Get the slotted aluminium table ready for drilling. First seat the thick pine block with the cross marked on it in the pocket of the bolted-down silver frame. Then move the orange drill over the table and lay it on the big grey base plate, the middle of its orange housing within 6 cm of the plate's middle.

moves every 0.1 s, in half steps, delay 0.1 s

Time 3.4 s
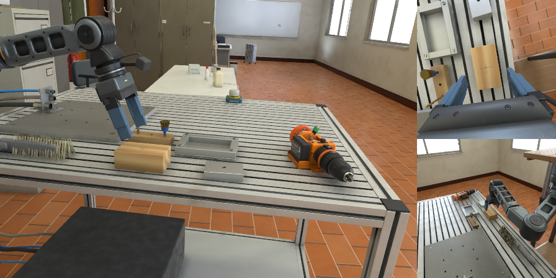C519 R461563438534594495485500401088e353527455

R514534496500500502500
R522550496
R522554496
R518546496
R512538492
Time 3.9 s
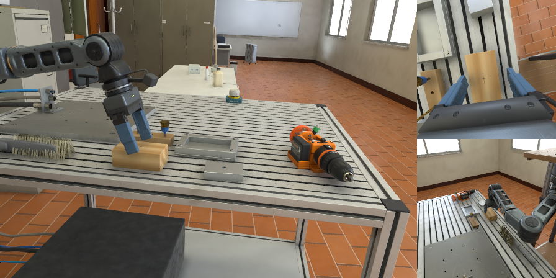C519 R465572439534594496485501401088e357532455

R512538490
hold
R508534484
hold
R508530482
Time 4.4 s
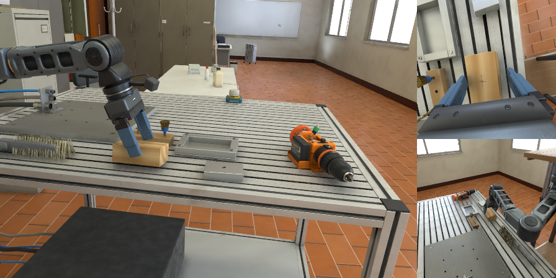C519 R465573440534594503487508401089e357531456

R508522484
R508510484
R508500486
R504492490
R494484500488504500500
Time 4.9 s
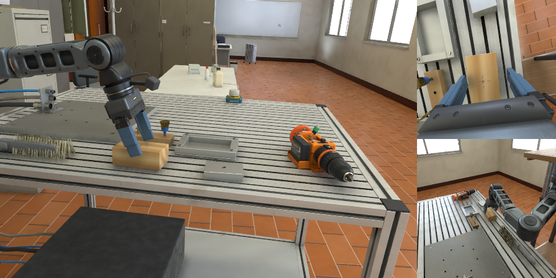C519 R466573438533594499486504401088e358531456

R484480506492504500500
R478480510496504500500
R478482512498504498500
R484488508
R494496502500502500500
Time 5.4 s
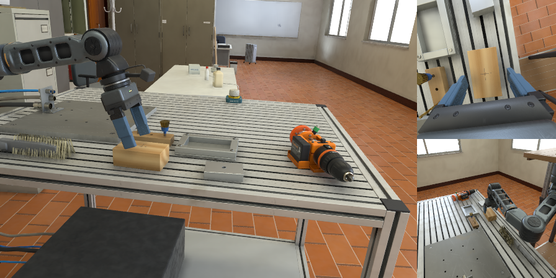C519 R462569441534594494483500401088e353530455

hold
hold
hold
hold
R506508498502502500500
R512520498502504500500
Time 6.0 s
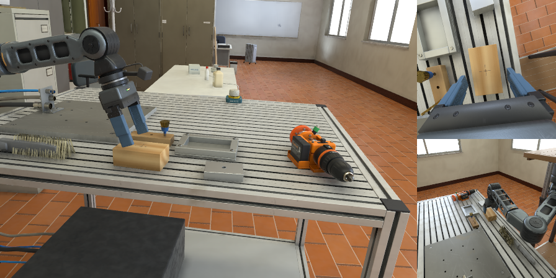C519 R461569441533594493482500402088e353530454

R514530496
R514532496
R512526496
R508518498
R504510498
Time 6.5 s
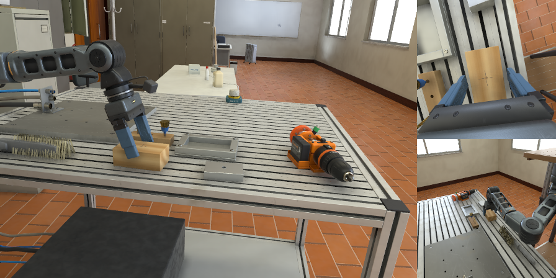C519 R465577441533594494480500402088e356534455

hold
hold
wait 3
R498496498
hold
hold
